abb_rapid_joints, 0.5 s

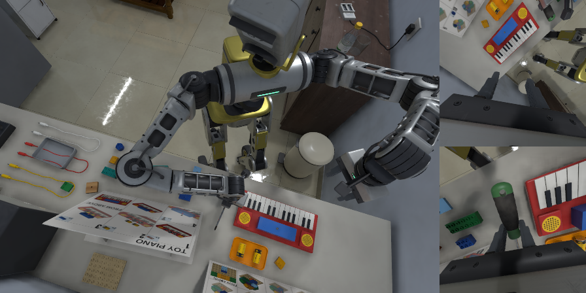R joints 94 47 -115 122 80 -69 115, 352 -174 74, 0 0 -100, 64 77 0, 27. L joints 118 23 -90 84 -65 103 -26, 437 77 377, 0 0 -100, -100 0 0, 56. Torso joints 405. Base. Camera 477 -294 937, -37 16 -92, 27 96 6
T_ROB_R: MoveAbsJ [94.3,47.5,-115.4,121.7,80.5,-69.5,115.3], vmax, fine, tool0;
T_ROB_R: g_MoveTo 26.7;
T_ROB_L: MoveAbsJ [118.3,23.1,-90.2,84.2,-64.7,102.9,-26.0], vmax, fine, tool0;
T_ROB_L: g_MoveTo 56.0;
Set_torso [405.1];
Set_base [0.0,0.0,0.0];

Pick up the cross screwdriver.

T_ROB_R: MoveAbsJ [97.1,49.7,-112.1,122.3,87.0,-67.5,115.3], vmax, fine, tool0;
T_ROB_R: g_MoveTo 0.0;
T_ROB_L: MoveAbsJ [118.2,23.1,-90.2,84.3,-64.8,102.8,-26.0], vmax, fine, tool0;
Set_torso [406.2];
Set_base [-0.3,0.0,0.0];
